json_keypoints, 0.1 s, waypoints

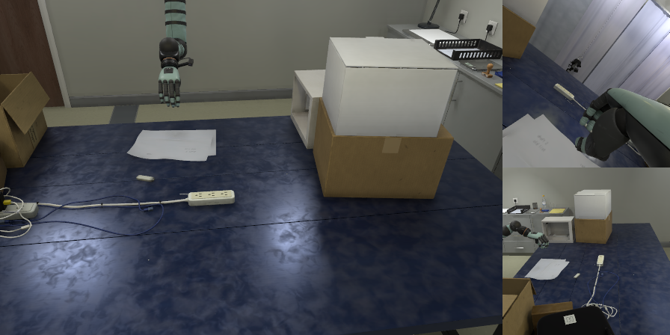R 615 -75 405, 34 -3 -94, 93 -9 34, 20, tips 15 29 125, 22 64 125, 5 64 125, -12 65 122, -32 66 109. Base. Camera 2008 -141 1019, -81 21 -55, 24 97 2
{"arm": {"points": [573.9, -70.9, 517.7, 596.2, -72.8, 398.1, 633.6, -76.5, 411.9], "thumb": [14.9, 29.2, 124.5], "index": [22.0, 64.4, 125.1], "middle": [5.0, 64.1, 125.4], "ring": [-12.3, 64.6, 121.8], "little": [-31.9, 65.5, 109.5]}, "base": [0.0, 0.0, 0.000]}

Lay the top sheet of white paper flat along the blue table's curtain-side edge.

{"arm": {"points": [574.1, -71.3, 517.5, 595.7, -73.2, 397.8, 632.7, -76.7, 411.1], "thumb": [15.0, 29.0, 124.8], "index": [21.8, 63.2, 125.4], "middle": [5.0, 63.9, 125.7], "ring": [-12.7, 64.7, 121.8], "little": [-31.8, 65.3, 109.4]}, "base": [0.3, 0.3, 0.000]}
